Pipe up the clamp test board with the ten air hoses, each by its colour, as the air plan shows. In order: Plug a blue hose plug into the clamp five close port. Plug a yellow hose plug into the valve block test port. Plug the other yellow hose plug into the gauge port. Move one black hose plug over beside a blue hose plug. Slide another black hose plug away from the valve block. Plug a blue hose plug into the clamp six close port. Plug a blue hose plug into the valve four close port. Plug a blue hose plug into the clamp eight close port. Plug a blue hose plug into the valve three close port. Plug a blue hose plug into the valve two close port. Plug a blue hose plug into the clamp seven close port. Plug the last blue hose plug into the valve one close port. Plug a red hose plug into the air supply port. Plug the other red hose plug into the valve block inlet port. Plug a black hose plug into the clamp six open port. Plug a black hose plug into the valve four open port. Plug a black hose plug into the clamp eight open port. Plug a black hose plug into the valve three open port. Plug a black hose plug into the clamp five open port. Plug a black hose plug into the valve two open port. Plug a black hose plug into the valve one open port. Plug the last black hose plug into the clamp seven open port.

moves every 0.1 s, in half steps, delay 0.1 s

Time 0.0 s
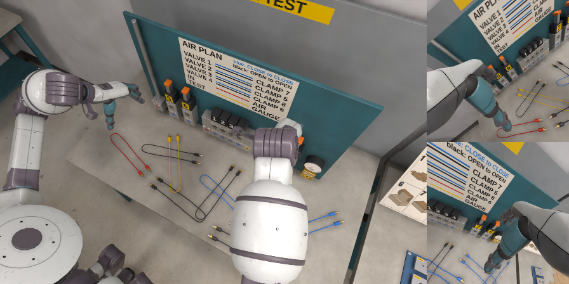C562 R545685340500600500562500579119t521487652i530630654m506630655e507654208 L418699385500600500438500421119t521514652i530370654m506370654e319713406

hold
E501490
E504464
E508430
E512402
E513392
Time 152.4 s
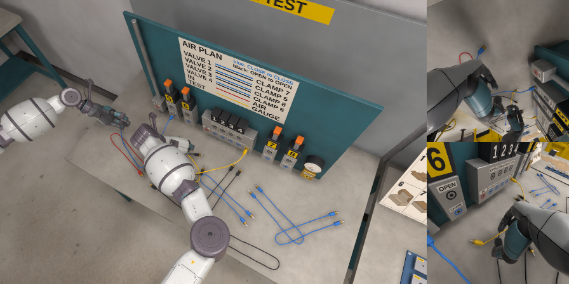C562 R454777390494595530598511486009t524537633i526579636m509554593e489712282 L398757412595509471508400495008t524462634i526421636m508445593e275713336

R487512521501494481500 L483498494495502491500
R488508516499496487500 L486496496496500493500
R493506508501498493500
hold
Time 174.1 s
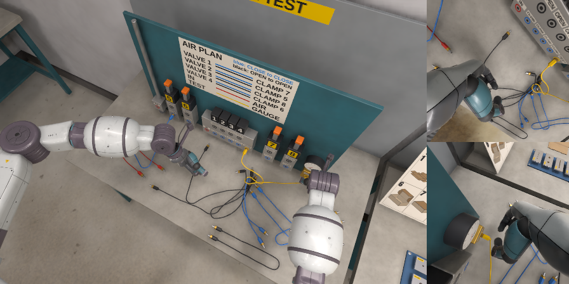C562 R589763337469584546577550460009t524537633i526579636m509555593e540708216 L484758347566551445531415458010t524463634i526421636m508445593e343691353

L455502502516524521500
L455502502517522523500
L457502501517522523500e507460496
L460502497518524520500
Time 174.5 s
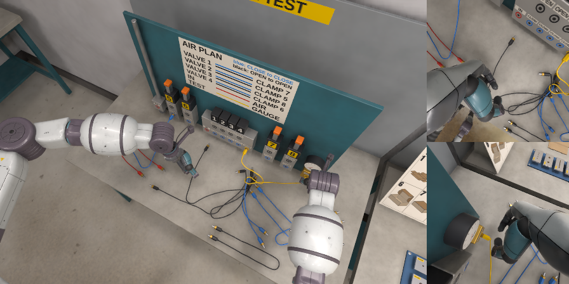C562 R589763337469584546577550460009t524537633i526579636m509555593e540708216 L474759348549566442535425444010t524463634i526421636m508445593e343685352

L458502498518524520500
L457502501518522520500
L457500501519522517500
L459500500520524512500
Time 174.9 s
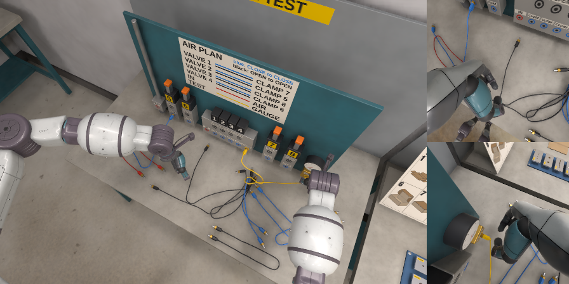C562 R589763337469584546577550460009t524537633i526579636m509555593e540708216 L464760348530578445534437430010t524463634i526421636m508445593e343679352

L458504498522524506500
L458504498523524504500e471474498
L457508496523524501500
L457512496523524501500
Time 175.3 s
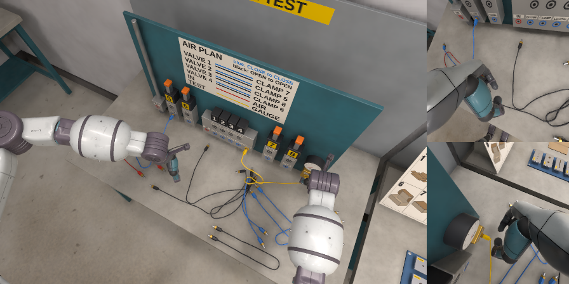C562 R589763337469584546577550460009t524537633i526579636m509555593e540708216 L455761348518587454523451416010t524463634i526421636m508445593e338674351

L459516496523526501500
L460518497523526504500
L460520497523524504500
L459520496523524501500e469490497
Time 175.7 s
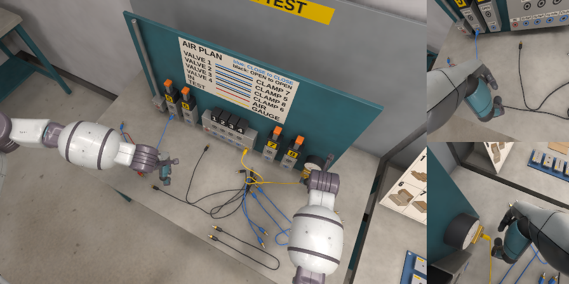C562 R589763337469584546577550460009t524537633i526579636m509555593e540708216 L446765348510594466507466406010t524463634i526421636m508445593e331673351

L459522496523524501500
L461524496523524501500
L462526498523524501500
L462530498523524501500
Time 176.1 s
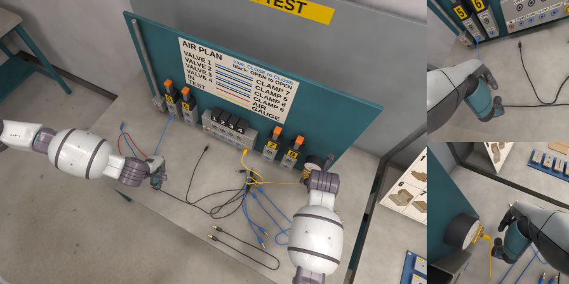C562 R589763337469583546577550460009t524537633i526579636m509555593e540708216 L438769348505598481491482402010t524463634i526421636m508445593e324673351

L460530497522524502500e467506498
Re501492502 L457530496522524502500
L460524495521522500500
L467520498518520499500
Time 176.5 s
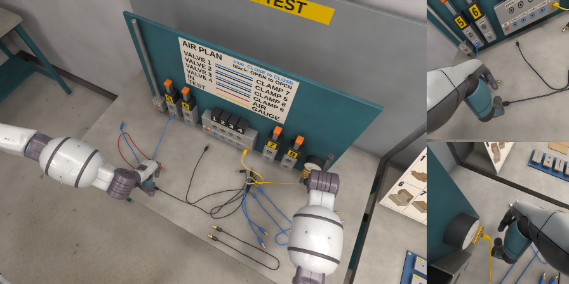C562 R589763337469584546577550460009t524537633i526579636m509555593e540707216 L430775348502600497474497403010t524463634i526421636m508445593e318673350

L473522497513514499500
L482514501510510501500
hold
hold
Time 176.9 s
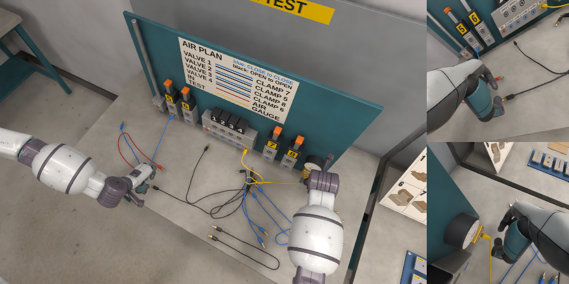C562 R589763337470584546577550460009t524537633i526579636m509555593e540707215 L425779348502600505465506407010t524463634i526421636m508445593e314676350

L500500500500500500500
hold
L502502499
L509512495
L519524489
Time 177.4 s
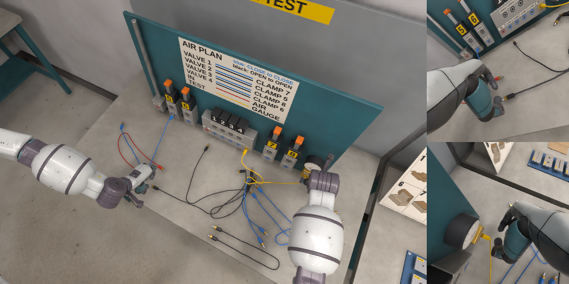C562 R589763337470584546577550460009t524537633i526579636m509555593e540707216 L425779348502600506465506407010t524463634i526421636m508445593e315676350

L524532485499500498500
L522532486e533520507
L513530490
L505526497
